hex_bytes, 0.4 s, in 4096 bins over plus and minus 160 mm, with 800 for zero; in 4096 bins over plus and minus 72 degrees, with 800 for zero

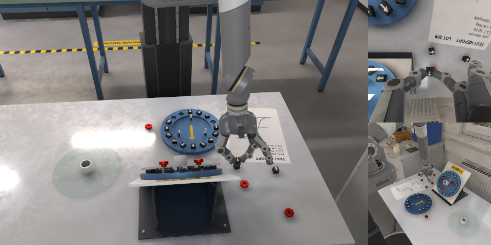R 177 769 654, 11 98 -18, 99 -9 8, 12, tips 0 -19 175, 30 102 174, 0 16 177, -30 94 176. Base. Camera 1600, 0 69 73, 100 -1 0

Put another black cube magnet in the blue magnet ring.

C1565D72B7B57FF705FF3800800800800800800800800800800800800800800800
